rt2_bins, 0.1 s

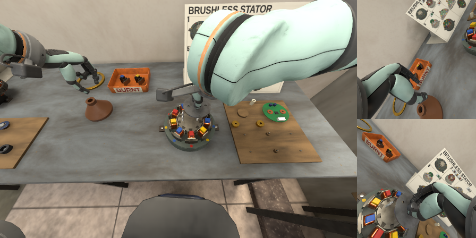R 433 -28 982, 0 -1 -100, 100 0 0, 12, tips 13 27 104, 20 50 105, 5 52 105. L 465 274 1001, 0 0 -100, -97 26 0, 16, tips 13 -19 104, 13 -59 105, 6 -36 62. Base. Head 3 41. Camera 214 7 1231, 54 4 -84, 6 -100 -1

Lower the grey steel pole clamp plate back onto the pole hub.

0 127 130 124 128 127 125 255 128 128 128 128 128 128 128 128 128 128 128 128 128 128 128 204 128 128 128 128 128 128 128 128 128 128 128 128 128 128
